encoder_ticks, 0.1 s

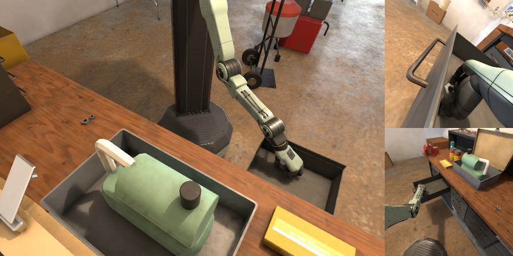R joints -17 28 56 15 -49 -24, 702 256 -2, 0 1 -100, 81 58 1, 14, tips 23 32 128, 23 78 130, 8 53 85, -13 49 75. Torso joints 508. Camera 1140 -312 920, -64 16 -75, 22 98 3
1850,2366,2681,2217,1495,1769,14,23,32,128,23,78,130,8,53,85,-13,49,75,508

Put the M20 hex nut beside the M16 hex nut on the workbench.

1850,2363,2692,2215,1487,1772,0,23,40,126,25,69,127,8,53,81,-13,49,72,508
